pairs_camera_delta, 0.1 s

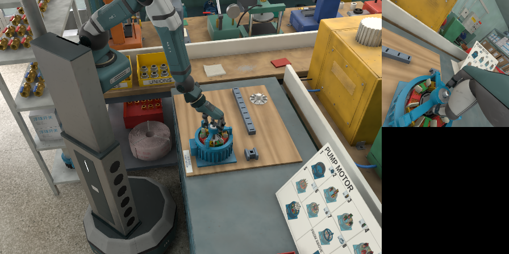R 96 5 1400, 5 73 68, 91 25 -34, 25, tips 16 17 124, 15 70 125, 6 45 62. Base. Camera 1113, -4 -73 -68

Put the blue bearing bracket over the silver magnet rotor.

position x=-1 y=+2 z=+1 rotation rx=+0.1 ry=-0.1 rz=+0.1 grip=-13 thumb thumb_x=+0 thumb_y=-1 thumb_z=+0 index index_x=+1 index_y=+1 index_z=+0 middle middle_x=+0 middle_y=+0 middle_z=+0 | base forward=+0 left=+0 turn_left=+0.0
